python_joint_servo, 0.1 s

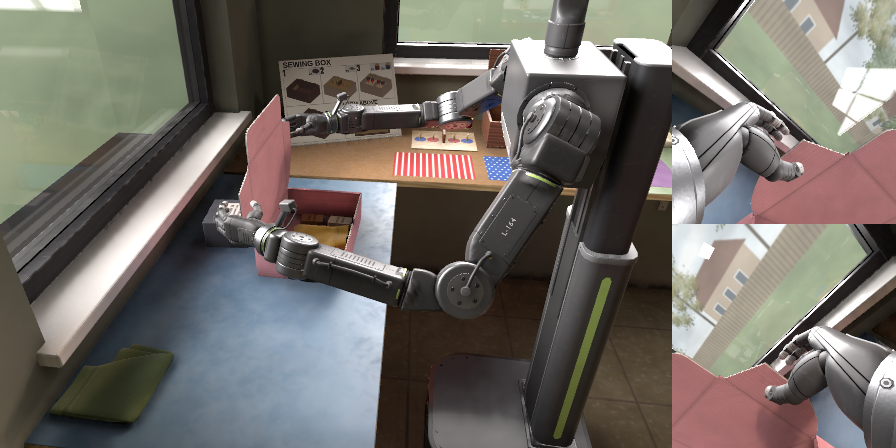R joints 32 43 -34 79 139 -18 2, 656 -213 225, 33 95 0, 95 -33 0, 41, tips 13 13 105, 17 66 105, 3 66 105, -11 66 102, -23 68 92. L joints 25 31 -14 81 106 -28 21, 653 213 226, 34 -94 0, -94 -34 0, 42, tips 13 -12 104, 18 -67 106, 4 -67 105, -11 -67 102, -23 -69 92. Torso joints 727. Base. Camera 295 1093 753, 15 -84 -52, -98 -17 -1
right.servo_j([0.567, 0.744, -0.589, 1.384, 2.424, -0.312, 0.034])
right.gripper.move(0.041)
right.move_thumb(0.013, 0.013, 0.105)
right.move_index(0.017, 0.066, 0.105)
right.move_middle(0.003, 0.066, 0.105)
right.move_ring(-0.011, 0.066, 0.102)
right.move_little(-0.023, 0.068, 0.092)
left.servo_j([0.441, 0.549, -0.246, 1.408, 1.845, -0.483, 0.369])
left.gripper.move(0.042)
left.move_thumb(0.013, -0.012, 0.104)
left.move_index(0.018, -0.067, 0.106)
left.move_middle(0.004, -0.067, 0.105)
left.move_ring(-0.011, -0.067, 0.102)
left.move_little(-0.023, -0.069, 0.092)
torso.move(0.727)
base.move(0.000, 0.000, 0.000)

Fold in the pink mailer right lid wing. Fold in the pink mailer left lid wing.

right.servo_j([0.568, 0.725, -0.619, 1.422, 2.399, -0.220, 0.049])
left.servo_j([0.444, 0.552, -0.310, 1.451, 1.759, -0.382, 0.470])
left.gripper.move(0.043)
left.move_middle(0.003, -0.067, 0.105)
